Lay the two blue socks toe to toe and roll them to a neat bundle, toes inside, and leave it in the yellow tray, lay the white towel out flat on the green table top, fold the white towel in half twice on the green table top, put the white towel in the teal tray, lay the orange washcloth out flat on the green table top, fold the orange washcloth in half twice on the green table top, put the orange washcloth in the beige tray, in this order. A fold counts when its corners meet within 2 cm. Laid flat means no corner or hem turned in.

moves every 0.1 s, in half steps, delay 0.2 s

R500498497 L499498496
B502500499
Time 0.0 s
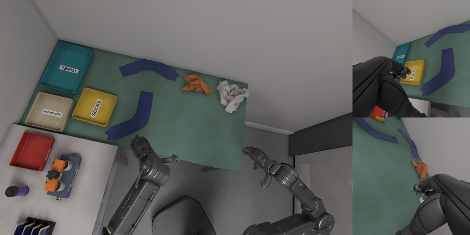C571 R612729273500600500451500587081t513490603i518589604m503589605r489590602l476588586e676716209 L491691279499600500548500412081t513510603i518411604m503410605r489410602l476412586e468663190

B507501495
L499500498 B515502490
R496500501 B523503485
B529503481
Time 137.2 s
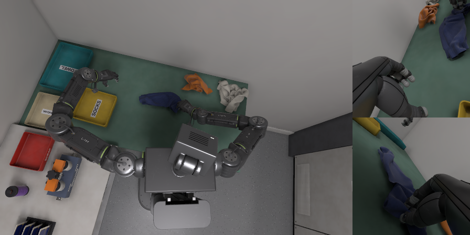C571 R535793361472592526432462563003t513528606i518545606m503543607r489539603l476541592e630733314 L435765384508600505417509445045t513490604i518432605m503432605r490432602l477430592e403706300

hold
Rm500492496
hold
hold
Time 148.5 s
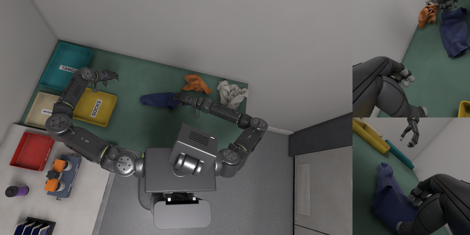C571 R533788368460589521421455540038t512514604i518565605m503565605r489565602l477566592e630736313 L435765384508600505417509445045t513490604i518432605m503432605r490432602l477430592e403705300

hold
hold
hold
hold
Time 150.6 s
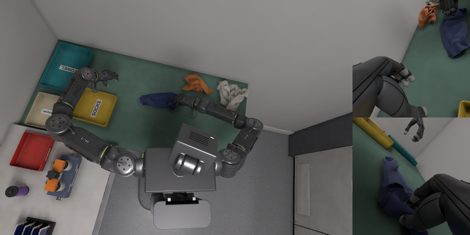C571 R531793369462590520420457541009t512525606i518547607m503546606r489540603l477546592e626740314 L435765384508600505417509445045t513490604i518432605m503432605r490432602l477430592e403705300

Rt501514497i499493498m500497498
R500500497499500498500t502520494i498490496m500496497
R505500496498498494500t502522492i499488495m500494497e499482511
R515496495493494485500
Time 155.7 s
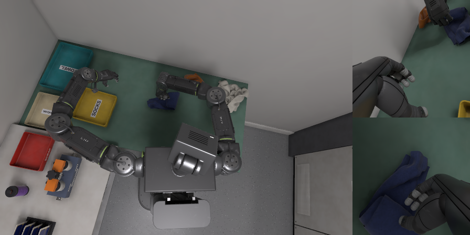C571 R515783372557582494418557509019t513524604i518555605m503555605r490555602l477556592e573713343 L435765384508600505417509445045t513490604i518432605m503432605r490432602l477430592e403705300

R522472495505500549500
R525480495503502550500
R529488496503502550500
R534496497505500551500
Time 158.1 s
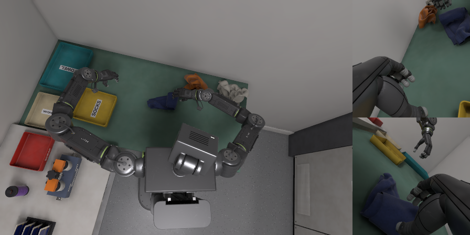C571 R532782371461592509411460521040t513513604i518566605m503565605r490565602l476567592e626735317 L435765384508600505417509445045t513490604i518432605m503432605r490432602l477430592e403705300

R497538497
R496540498
R493538498
R495530497
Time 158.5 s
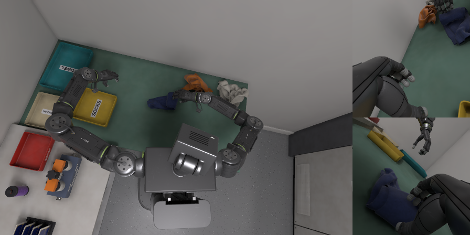C571 R532788371460591510412458523040t513513604i518566605m503566605r490566602l476567592e625739315 L435765384508600505417509445045t513490604i518432605m503432605r490432602l477430592e403705300

hold
hold
hold
hold
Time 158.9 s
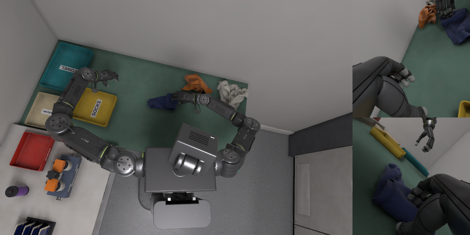C571 R531793371460591510412458523040t513513604i518566605m503566605r490566602l476567592e623742315 L435765384508600505417509445045t513490604i518432605m503432605r490432602l477430592e403705300

R499500498t500504500i500497500m500497500r500498500l500497500
R497500500t500506500i500495500m500495500r500496500l500495500
Ri500495500r500496500
R497500500t500504500i500495500m500495500r500496500l500495500
R497498500499500498500t500504500i500495500m500495500r500496500l500495500
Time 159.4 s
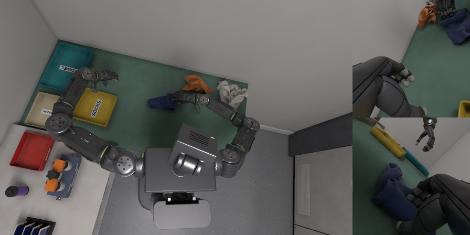C571 R531793371460591511412458523035t513516604i518564605m503564605r490564602l476565592e623743315 L435765384508600505417509445045t513490604i518432605m503432605r490432602l477430592e403705300

R497498500t500504500i500495500m500495500r500496500l500495500
R497498500t500504500i500495500m500495500r500496500l501495500
R497500500500500497500t500504500i500494500m500495500r500496500l501495500
Rt500504500i500494500m500495500r500496500l500495500
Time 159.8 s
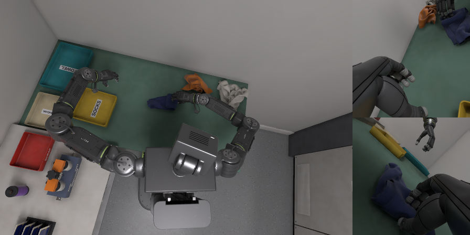C571 R530793371460591510412459523025t513521605i518559606m503558605r490559602l476558592e622742316 L435765384508600505417509445045t513490604i518432605m503432605r490432602l477430592e403705300

Rt500504500i500493500m500494500r500496500l500495500
Rt500505500i500493500m500494500r500496500l500495500
Rt500505500i500492499m500493499r500496500l500495500
Rt499506500i500490499m501493499r500496500l500495500
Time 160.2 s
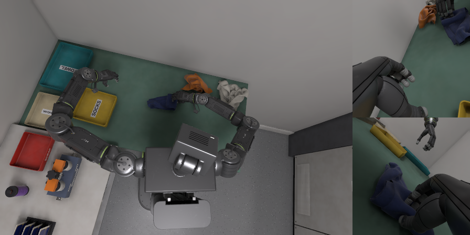C571 R530793371461592510411460523017t513524605i518554606m503554606r490554602l477552592e622742316 L435765384508600505417509445045t513490604i518432605m503432605r490432602l477430592e403705300

Rt499507499i500490499m501493499r500496500l500495500
Rt499508499i499494499m500493499r500496500l500494500
Rt500509499i499497498m500492499r500496500l500494500
Rt500505498i499494498m500497498r500494500
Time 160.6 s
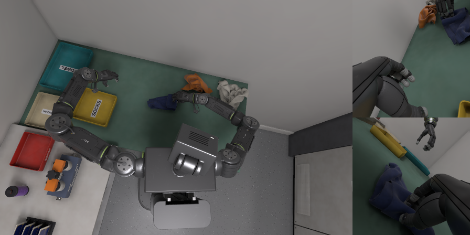C571 R530793371461592510411460523009t513527606i519549607m503549606r490549602l477546592e622742317 L435765384508600505417509445045t513490604i518432605m503432605r490432602l477430592e403705300

Rt501512496i499489497m501495497r500492500
Rt501517494i499485496m501493496
R504500499499500498500t502520493i499484495m501492497
R514498498498496489500e503476516
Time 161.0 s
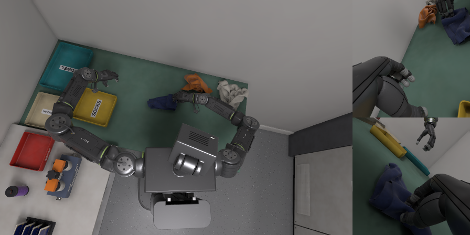C571 R530793371461592510411460523006t513529605i518548607m503548606r490543602l476540592e622742316 L435765384508600505417509445045t513490604i518432605m503432605r490432602l477430592e403705300

R526496499496494477500
R531494500494490468500
R534490500493490464500
R530488501491490462500
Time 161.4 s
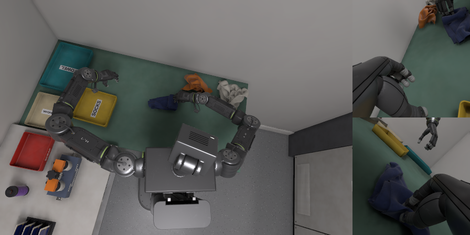C571 R531792371465593509409464522004t513528606i519544606m504545606r489540603l476540592e622739318 L435765384508600505417509445045t513490604i518432605m503432605r490432602l477430592e403705300

R523484502490490461500
R517482504492490460500
R514480504493488458500
R511478504495488457500
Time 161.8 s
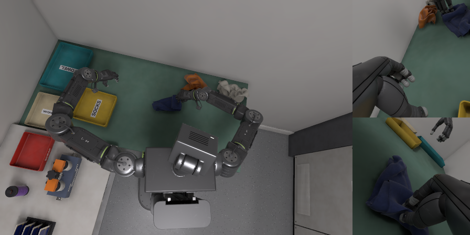C571 R537791371484599503403484518003t513528606i519544606m504545606r490540602l477540592e622731323 L435765384508600505417509445045t513490604i518432605m503432605r490432602l477430592e403706300

R508476503496488456500t501522492
R504476502495488454500m500495498e451452542
R501476502496488456500
R494478500496488456500
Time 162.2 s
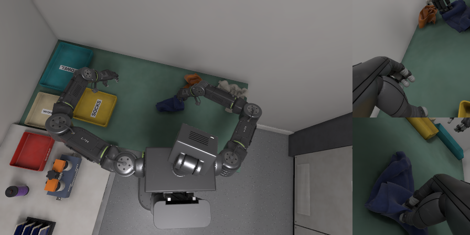C571 R539788372507600499401507512003t513528606i519543606m504544606r490540602l477540592e617724329 L435765384508600505417509445045t513490604i518432605m503432605r490432602l477430592e403705300

R486482499498488457500
R475484498499488459500
R466488497500490460500
R461492497500490460500e405474534
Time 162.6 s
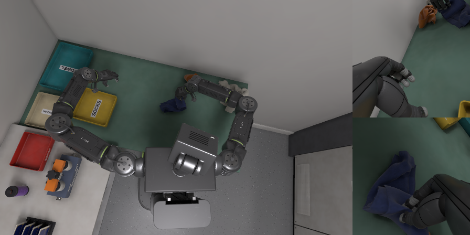C571 R539785372530595498405531505003t513528606i519543606m504544606r490540602l477540592e609717335 L435765384508600505417509445045t513490604i518432605m503432605r490432602l477430592e403705300

R458496497500490460500e399468529
R456500495501490462500e396468523
R456504495503492466500
R455512494502492469500
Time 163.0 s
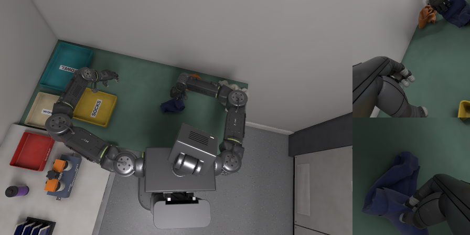C571 R534783372551586499414551499003t513528606i519543606m504544606r490540602l477540592e595713341 L435765384508600505417509445045t513490604i518432605m503432605r490432602l477430592e403706300

R452518494502494472500
R448528492502494472500
R450532491502494472500e399536490
R464524492
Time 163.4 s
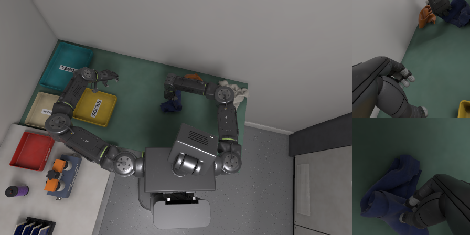C571 R527785372566576502425566496003t513528606i519542606m504544606r490540602l476540592e579711343 L435765384508600505417509445045t513490604i518432605m503432605r490432602l477430592e403705300

hold
hold
hold
hold
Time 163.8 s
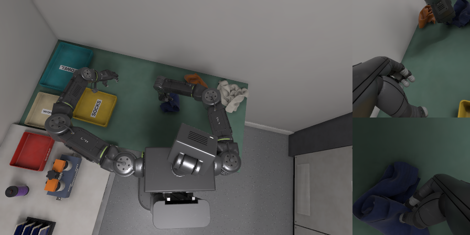C571 R521788371574567504433574495003t513528606i519542606m504544606r490540602l476540592e566716342 L435765384508600505417509445045t513490604i518432605m503432605r490432602l477430592e403705300

hold
R500500497t501521493r500499500
R499502498501500504500t501515495i498496498m500499498r499503500l499504500
R496502498t500504497i499506500m499506499r500510500l499510501
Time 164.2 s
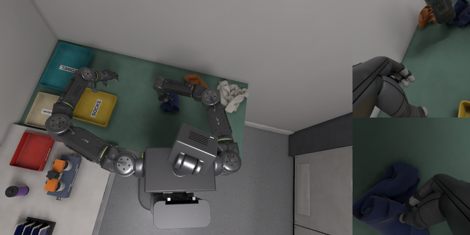C571 R521789371574567505433574495003t513528606i519542606m504544606r490540602l476540592e566716342 L435765384508600505417509445045t513490604i518432605m503432605r490432602l477430592e403705300

R493500498501500507500t500497499i500513501m500510500r500512500l500515500e497496500
R487492498499500514500t500495499i499511499m500510500r500509500l501513500e504484502
R483484496498500523500t500494500i499510498m500506500r500508500l501507499e512474505
R480474496498500528500t500497500i499503499m500502500l501503499
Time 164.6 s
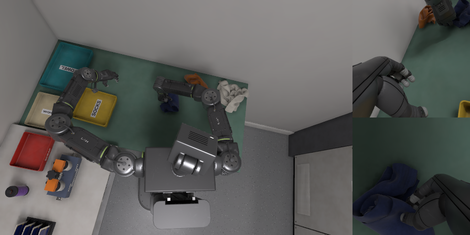C571 R520789371573568505432573495008t513529604i518548606m503549605r489548602l476549593e566716342 L435765384508600505417509445045t513490604i518432605m503432605r490432602l477430592e403705300

R483468496498500531500t500499500
R490462495497500537500t500501500i500498500l500501500
R500460497497500539500t500501500i500499500
R510456499497500545500
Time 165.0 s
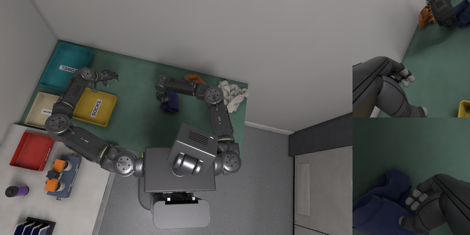C571 R516786371563577504423563494020t513523604i517556605m503555605r489555602l477556591e570712343 L435765384508600505417509445045t513490604i518432605m503432605r490432602l477430592e403705300

R518458500497500545500
R523464499495500546500e592506490
R526472499495500546500
R528482499496502548500
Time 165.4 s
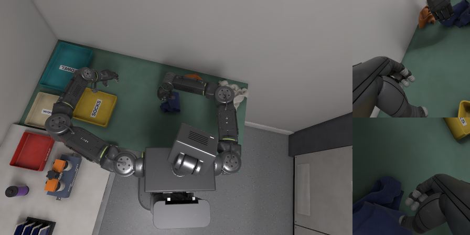C571 R516780371544590503410544493018t513524604i517555605m504555605r489556602l477557592e583711343 L435765384508600505417509445045t513490604i518432605m503432605r490432602l477430592e403705300

R531490500496502548500
R535494501496502551500
R538496501496500551500
R542498503496500551500
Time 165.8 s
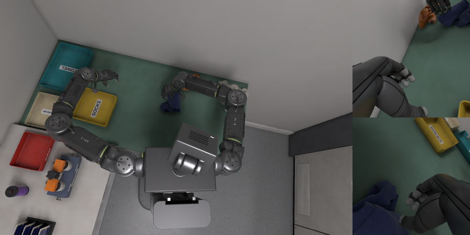C571 R519777371519598501402519493018t513524604i517555605m504555605r489556602l477557592e597714340 L435765384508600505417509445045t513490604i518432605m503432605r490432602l477430592e403705300

R547500502496500551500
R551502504496500551500
R551504504496500548500
R538502504499502535500
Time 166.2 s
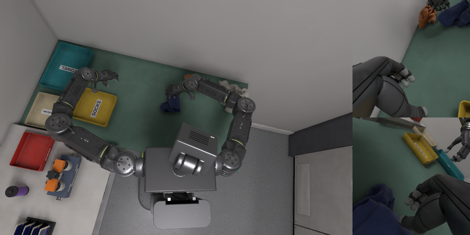C571 R524777371491600499401491493018t513524604i517555605m504555605r489556602l477557592e610723333 L435765384508600505417509445045t513490604i518432605m503432605r490432602l477430592e403705300

R523502502
R510500499499500508500
hold
hold
